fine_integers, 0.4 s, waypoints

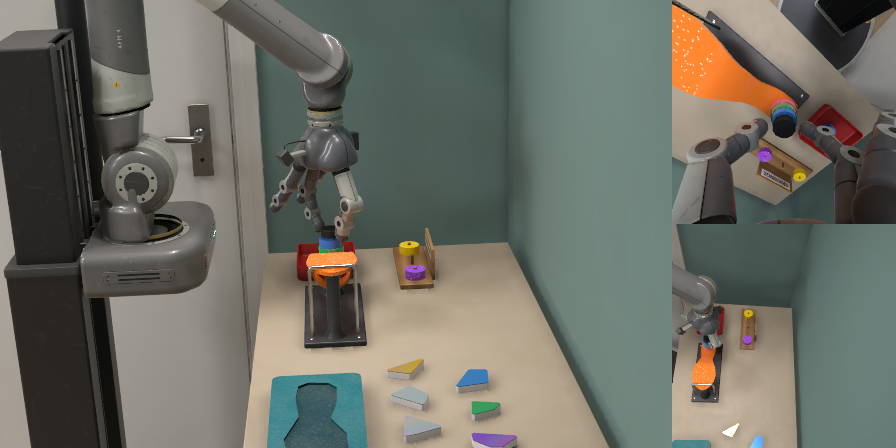R 378 -7 139, -1 0 -100, -59 81 1, 43, tips 0 -34 176, 30 122 159, 0 32 178, -30 125 157. Camera 374 -1842 755, 1 95 -32, 100 -2 -4
37782,-723,13853,9715,-29832,-94,4276,0,-3409,17590,3034,12200,15945,0,3197,17850,-3034,12456,15668

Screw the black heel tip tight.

37782,-758,13846,9744,-29823,-94,2574,0,-2589,17586,3034,12424,15723,0,2179,17850,-3034,12411,15717
